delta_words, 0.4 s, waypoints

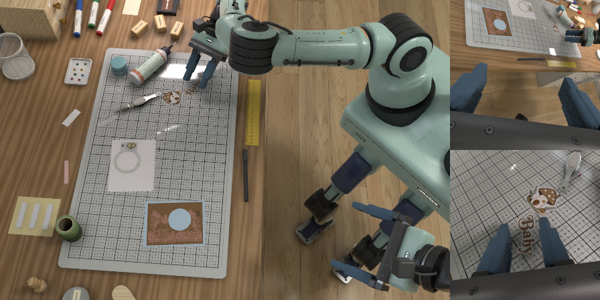R -52 989 702, -40 61 -68, -86 0 51, 37. L 235 761 221, -66 56 50, 36 -35 87, 94. Camera 1771, 2 89 45, 100 -3 0

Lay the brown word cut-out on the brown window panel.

R down 12 near 1 tipaway 0 L right 0
